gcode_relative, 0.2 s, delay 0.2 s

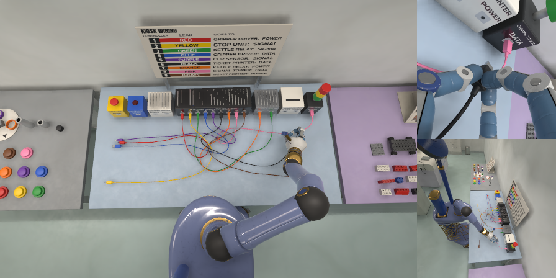R 528 -405 94, 78 -37 -50, -16 -90 41, 5, tips 0 -14 144, 2 1 139, -12 10 145. Base. Camera 189 39 1264, 26 0 -97, -3 -100 0

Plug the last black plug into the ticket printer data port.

G91 G1 X28.0 Y15.7 Z-16.2 A0.1 B-0.9 C8.8 S0.0
M100 (index) 1.7 -0.3 2.1
